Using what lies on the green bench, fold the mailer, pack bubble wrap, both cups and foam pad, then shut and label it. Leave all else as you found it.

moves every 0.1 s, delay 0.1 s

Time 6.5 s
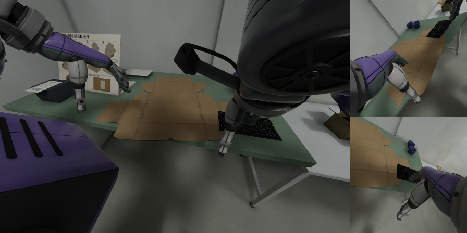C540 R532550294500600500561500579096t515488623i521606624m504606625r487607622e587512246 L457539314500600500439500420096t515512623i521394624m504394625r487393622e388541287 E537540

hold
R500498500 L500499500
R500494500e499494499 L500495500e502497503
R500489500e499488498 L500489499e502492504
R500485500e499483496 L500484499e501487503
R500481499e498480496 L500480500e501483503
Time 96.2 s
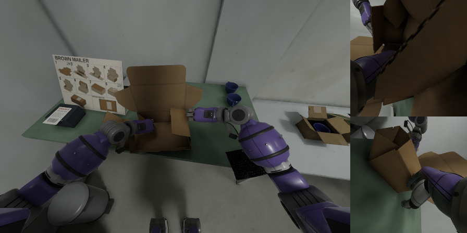C551 R527619342486582556402481502044t515517624i521577626m504576625r487577621e585595251 L463633339486577562402498480000t522459622i522446625m505451621r488451619e404589246 E500551

R518506498t500501500i500499500m500502500r500496500 L502504497492504497500t499469484i498523488m500504498r501501500
R538508496t501509499i500495500m500498500r500494500 L501505497485506495500t499469483
R551504495t502522495i500488498m500491498 L500504498481505496500i498524488
R550496494t502525494i500486497m500490498r500496500 L500504499481503497500
R539481493496500498500t503529489i499482495m500488497 L499504498481502496500
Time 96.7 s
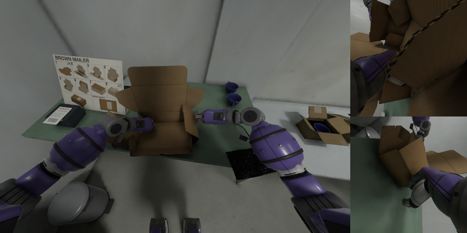C551 R543620340486582556402482502023t516532622i521568624m504572625r487571621e595591245 L463634338493588547401499486000t521458622i520445625m505452621r489452619e403584255 E500551

R525466493492500496500t502521492i499486496m500490498e519481506 L496504496481502496500
R511454494490501495500t498482506i500508503m500503502 L492505493482502497500
R499451495488501495500t497476509m500506503 L489505491485501497500
R490451494487501494500t498478507i501509503 L486505491487501498500
R482456492487501495500 L485505492490501499500
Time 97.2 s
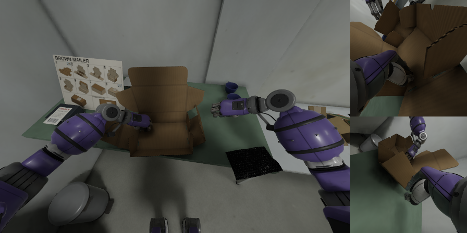C551 R552602336491589544401488504017t516534623i520565625m504568625r487570621e602582251 L460634336499597522401501487000t520458622i521446625m505451621r489452619e403581260 E500551

R470467488488501495500 L485505494t501471484i499524487m500506497
R459482485488501495500 L485506495t502471484m500508496
R453493485487501495500 L487506497
R453498486487501495500 L491505498
R462500489488501495500
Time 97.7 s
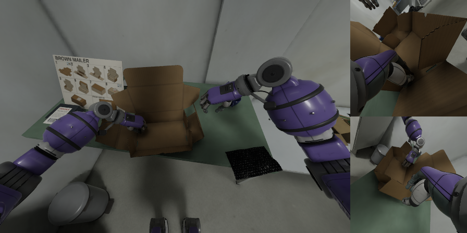C551 R533588328503598521400501508029t515525625i521568626m504569625r487570621e594577271 L453634334500599515401502488000t519458622i520446625m504449622r489451620e401579260 E500551

R471499493488500495500
R481499496488500496500
R488499498490501496500
R493500500493501497500
hold
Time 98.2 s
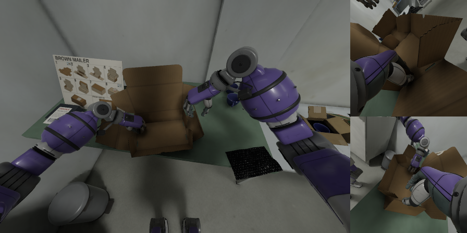C551 R522588324512599501401511508029t515525625i521568626m504569625r487570621e584574281 L453634333500599515401502488000t519458622i520446625m503449622r489451620e401579260 E500551

R499500501499500500500 Lt504471484m501509495
hold
hold
hold
R493515502497498496500 L498503500
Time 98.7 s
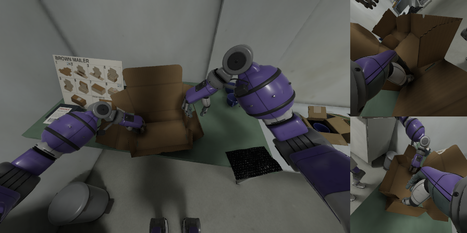C551 R521588324512599499401512508029t515525625i521568626m504569625r487570621e584574282 L453634333500599515401502488000t519458622i520447625m502450622r488451620e401579260 E500551

R487530503494496492500 L497501499499499501500
R485538503493495490500 L495501498499497500500
R489536503494496490500 L494501497499494500500
R494532502494496490500 L493501495499493501500
R497524501494496492500 L493502495499493501500t504471485m503510495
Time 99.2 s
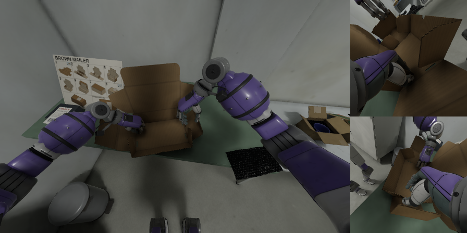C551 R517602325525596491403525500029t515525625i521568626m504569625r487570621e576576284 L451634333499599514401501484000t519458622i520447625m502450622r488452620e399579258 E500551

R499516501497498496500e496497505 L495504497
R500512501e503496502 L498505499
R500506501e504497500 L499505499
R500502500500500500500
hold
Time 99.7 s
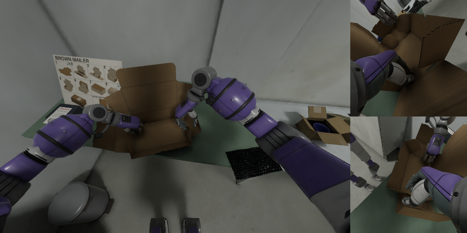C551 R516610325533594487405532495029t515525625i521568626m504569625r487570621e574574286 L449634332498599514402501479000t520458623i520447625m503450622r489452619e398578256 E500551

hold
hold
hold
R495515508500494501500t500504500i500498500m500499500r500496500
R491529515500490502500t501510498i500495499m500498499r500493500
R493531512500492501500t500504500i500497500m500497500r500499500 Lm502510493
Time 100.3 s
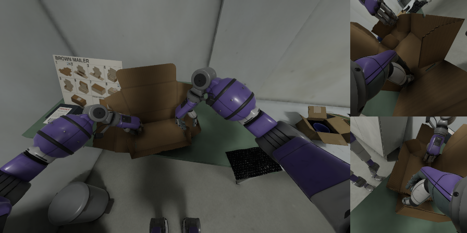C551 R516612327533594488405532493028t515525625i521568626m504569625r487569621e573575287 L449634332497599514402500479000t520458623i520447625m503450622r489452619e398578256 E500551

R497525506t500505500i500495500m500493500r500496500
R499517501i500495500m500490500r500495500 Lm501509494
R500510499t500504500i500494500m500495500r500495500 L499503499m497508496
R500504500t500503500m500498500r500495500
R500502500t501516495i499491497m500496498
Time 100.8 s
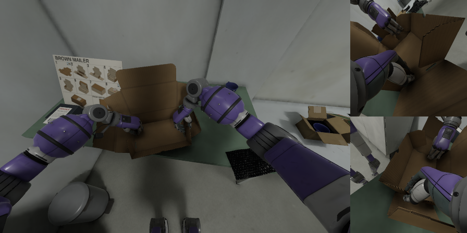C551 R514624330533594490406531486010t515534625i521559626m504559625r487560622e568577287 L449634332498599513402501479000t521459623i520447625m506449622r489452619e398578256 E500551

Rt500502500i500498500m500498500 Lt503471484m500510494
Rt500505498i500496499m500498499r500495500
Rt502517493i499489496m500495498
Rt504532483i499482491m500491495
Rt505533481i499481490m500490495
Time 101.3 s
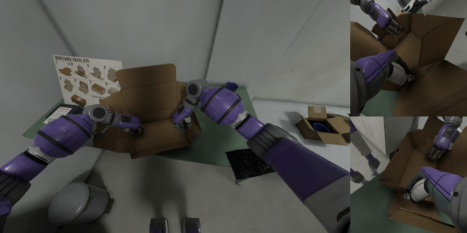C551 R514624330532594490406531486000t515541623i521554625m504557624r487554622e568577286 L449634332498599513402500479000t521459623i520447625m505450622r489452619e398578256 E500551

Ri498480490m501489495r500498500
Ri496481491
R500501501 L499503500
R500502498500503500500i499480490 L498503502499501501500
R499502494500506500500 L496502505499503501500
